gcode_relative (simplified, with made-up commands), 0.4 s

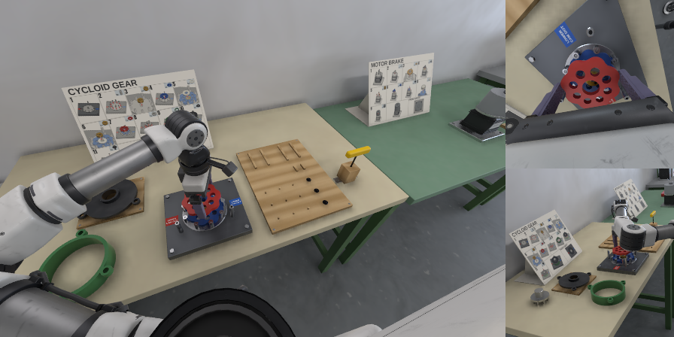R 609 -18 74, 0 0 -100, -94 34 0, 102. Base. Camera 245 -27 535, 66 -24 -72, -34 -94 0

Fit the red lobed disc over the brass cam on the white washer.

G91 G1 X-2.2 Y5.2 Z-9.3 A-0.1 B0.3 C0.1 S92.1
